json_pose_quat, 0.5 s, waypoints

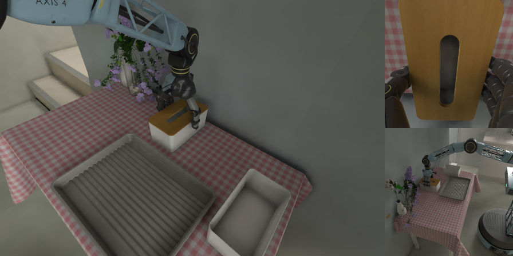R 971 83 89, 0 1 -100, 1 100 1, 124, tips 0 -78 176, 30 69 178, 0 69 178, -30 69 178. Camera 545 -284 550, 59 42 -69, 62 -78 6
{"arm": {"position": [0.971, 0.083, 0.089], "rotation": [0.001, -0.004, -1.000, -0.003], "gripper": 0.124, "thumb": [0.000, -0.078, 0.176], "index": [0.030, 0.069, 0.178], "middle": [0.000, 0.069, 0.178], "ring": [-0.030, 0.069, 0.178]}}

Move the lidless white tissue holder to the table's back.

{"arm": {"position": [0.971, 0.083, 0.091], "rotation": [0.000, -0.004, -1.000, -0.005], "gripper": 0.148, "thumb": [0.000, -0.090, 0.176], "index": [0.030, 0.086, 0.178], "middle": [0.000, 0.084, 0.179], "ring": [-0.030, 0.084, 0.179]}}
